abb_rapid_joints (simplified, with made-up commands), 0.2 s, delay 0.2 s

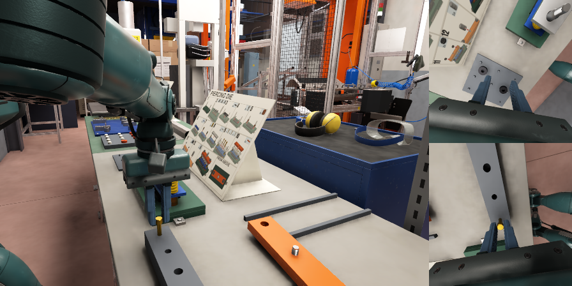R joints 100 56 -113 122 -93 74 -24, 378 -222 72, 0 0 -100, -100 1 0, 15. L joints 106 49 -107 99 100 -84 -28, 475 245 157, 0 0 -100, -97 -25 0, 40. Torso joints 420. Base. Camera 258 -681 337, 44 86 -25, 89 -45 1
T_ROB_R: MoveAbsJ [100.5,55.9,-113.5,121.6,-92.6,74.3,-24.5], v10, fine, tool0;
T_ROB_R: g_MoveTo 14.7;
T_ROB_L: MoveAbsJ [106.5,49.5,-106.8,99.1,99.8,-84.3,-28.0], v10, fine, tool0;
T_ROB_L: g_MoveTo 39.9;
Set_torso [420.5];
Set_base [0.0,0.0,0.0];

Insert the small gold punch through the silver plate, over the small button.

T_ROB_R: MoveAbsJ [101.3,56.0,-112.8,121.8,-91.5,75.3,-24.6], v40, fine, tool0;
T_ROB_R: g_MoveTo 0.0;
T_ROB_L: MoveAbsJ [106.5,49.5,-106.8,99.2,99.8,-84.3,-28.0], v10, fine, tool0;
Set_base [0.3,0.2,0.0];
